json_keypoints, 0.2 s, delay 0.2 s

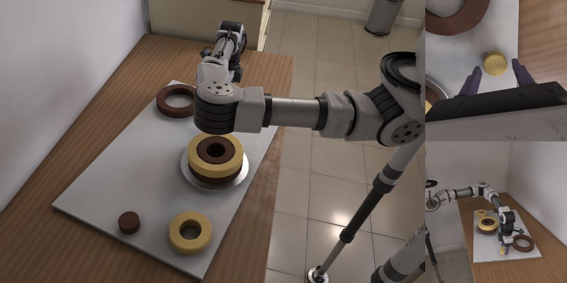R 657 -225 50, 0 0 -100, 0 -100 0, 62. Base. Camera 432 614 732, 21 -66 -72, -94 -33 3
{"arm": {"points": [657.8, -225.7, 169.9, 657.4, -184.3, 50.0, 657.3, -266.6, 49.8]}, "base": [0.0, 0.0, 0.000]}

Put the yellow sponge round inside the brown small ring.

{"arm": {"points": [657.9, -225.7, 168.4, 657.6, -192.9, 48.4, 657.5, -258.1, 48.3]}, "base": [-0.1, 0.1, 0.000]}
